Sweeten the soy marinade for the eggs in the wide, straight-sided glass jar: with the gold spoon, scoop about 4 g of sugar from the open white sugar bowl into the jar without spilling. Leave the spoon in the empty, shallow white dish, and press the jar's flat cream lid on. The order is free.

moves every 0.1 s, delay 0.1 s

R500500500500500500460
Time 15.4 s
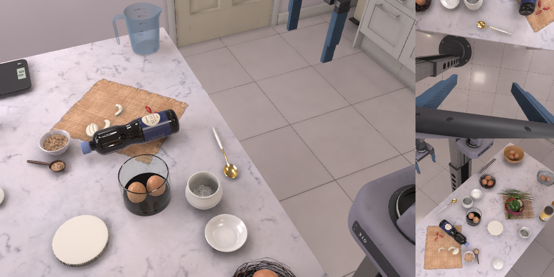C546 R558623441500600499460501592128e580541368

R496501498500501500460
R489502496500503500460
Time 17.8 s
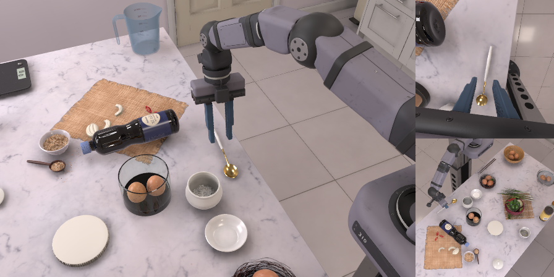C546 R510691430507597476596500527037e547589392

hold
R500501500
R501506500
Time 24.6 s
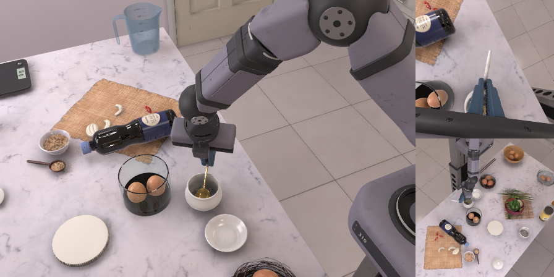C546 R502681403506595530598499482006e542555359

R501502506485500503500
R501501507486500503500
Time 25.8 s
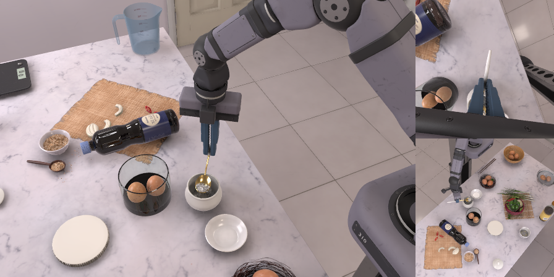C546 R503678408500600496598499483006e548558371

hold
R499501500498500501500
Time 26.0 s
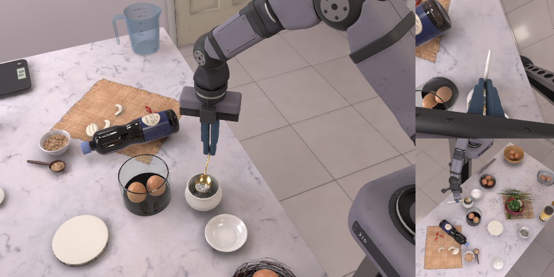C546 R503678408500600497598499483006e548558371

R498502501495500501500
R497505502490500501500
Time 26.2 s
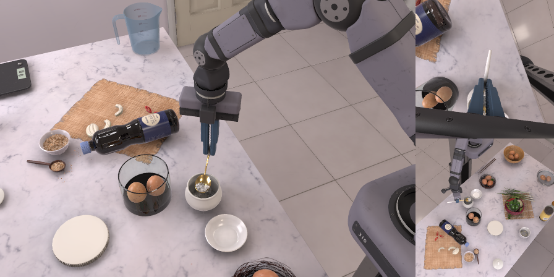C546 R503678408499600495598500483006e547559373

R495507502485500502500
R492508501482500504500
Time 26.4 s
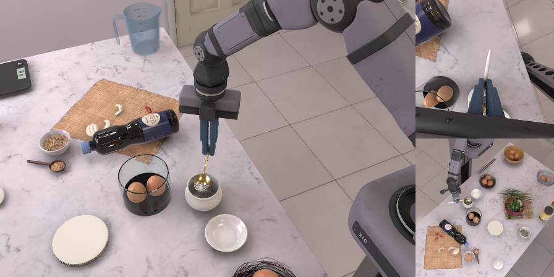C546 R502680408499599486598499483006e547564377

R488506500482501504500
R479495500489502503500
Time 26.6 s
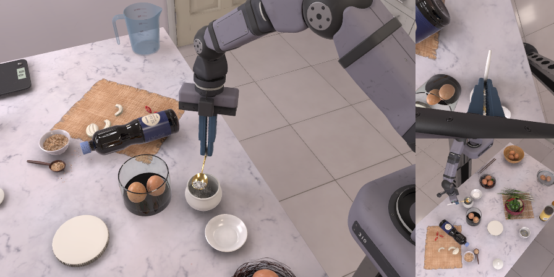C546 R501681408497597476598499483006e546568380

R470483501496502501500
R464479500500502500500
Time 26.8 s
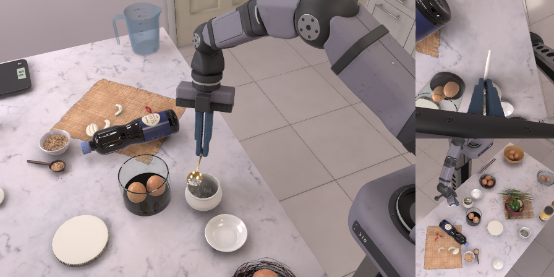C546 R495679409494594466598500481006e544575383

R462483501500502500500
R460490503502502500500
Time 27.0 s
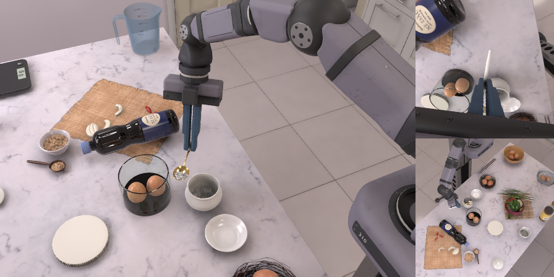C546 R489676409494594466598499480006e542577383

R463496503505502500500
R474497501510501499500
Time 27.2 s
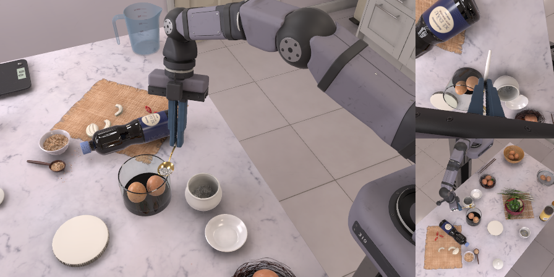C546 R479673409494595468598499479006e537587382

R486493501515499498500
R494487501519498497500
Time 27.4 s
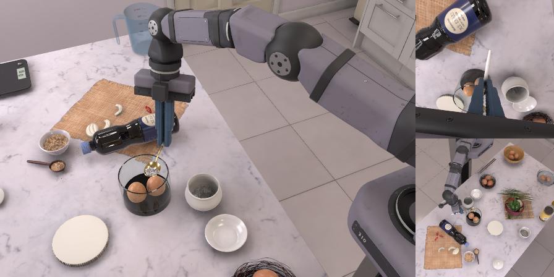C546 R474673410495597476598499478006e535584378

R497484499521497496500
R496483497521497495500
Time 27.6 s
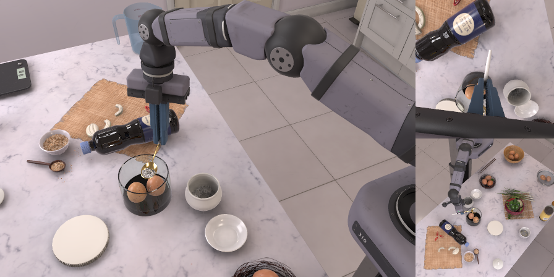C546 R473671410497599487598500479006e534580375

R496484496521497495500
R496484495521497496500
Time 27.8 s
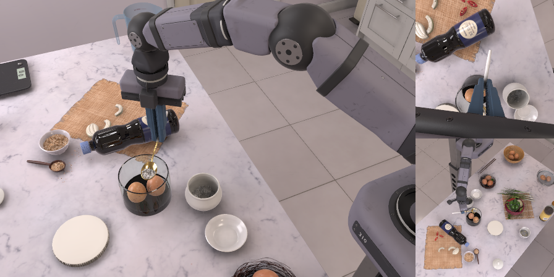C546 R472666409502600506598500482006e534570366

R497485493521497496500
R497485491521497496500
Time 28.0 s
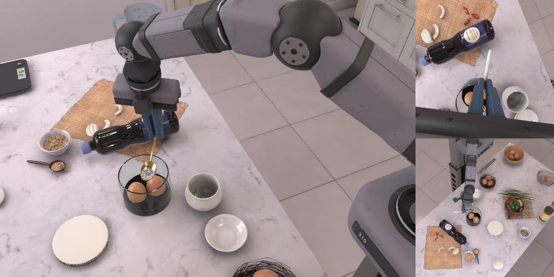C546 R471663408504597522599500484006e533566360

R496487490521497497500
R496488488521498497500
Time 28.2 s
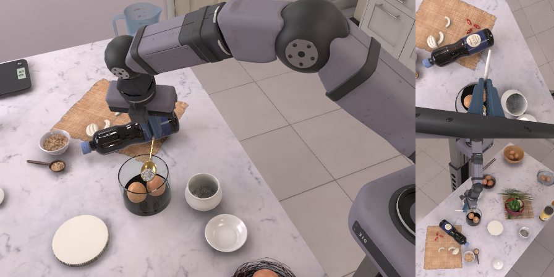C546 R471660406505594534599499486006e533565357

R497489487522498497500
R497490486522497497500
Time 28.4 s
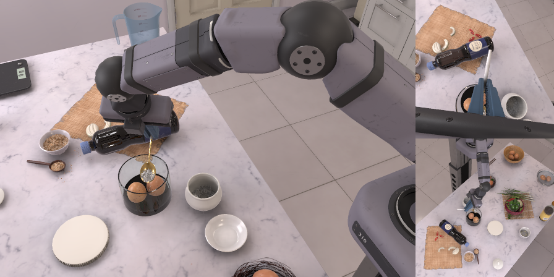C546 R470657403507586551599499488006e532563348

R497491485521497498500
R497492485521497498500
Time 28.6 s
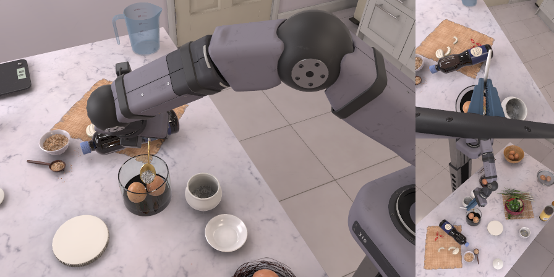C546 R469656401507578562599499490006e531563345

R497493484522497498500
R497494482522497499500
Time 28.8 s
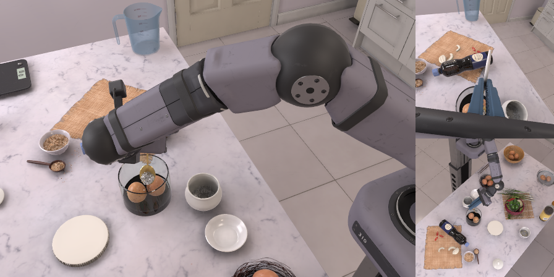C546 R468653397506565576600499493006e528567337

R498495481522497499500
R499496481521498499500
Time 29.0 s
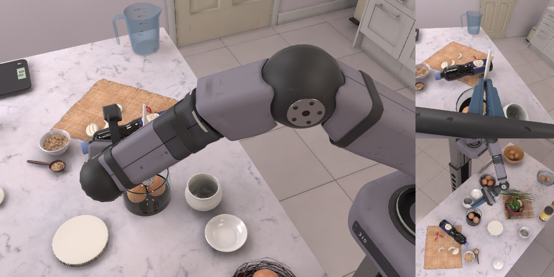C546 R468652393504551586600500495006e525571331

R499498481521498499500
R499500481522497499500
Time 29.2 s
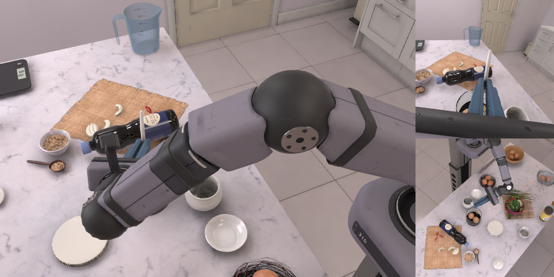C546 R468651388503538593600500497006e523577327

R500501480522497500500
R500502480521497500500
